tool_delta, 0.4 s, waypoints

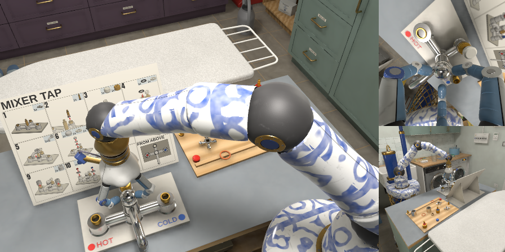R -168 729 457, 0 100 0, 70 0 71, 42, tips 0 -29 133, 25 14 133, -25 15 132. Base. Camera 853, -2 73 68, 100 3 0

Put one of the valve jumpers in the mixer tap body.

R498504494500500499498t500503500i497499500m502498500
